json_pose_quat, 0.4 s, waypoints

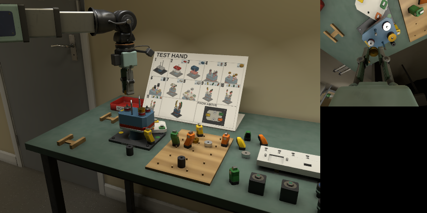R 568 -314 188, 0 -1 -100, -49 -87 1, 23. Base. Camera -176 -850 456, 82 45 -35, 47 -88 -2
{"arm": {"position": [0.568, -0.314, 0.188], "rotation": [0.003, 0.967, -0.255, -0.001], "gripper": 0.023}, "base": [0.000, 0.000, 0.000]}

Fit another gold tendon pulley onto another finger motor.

{"arm": {"position": [0.568, -0.307, 0.155], "rotation": [0.000, 0.969, -0.249, 0.001], "gripper": 0.000}}
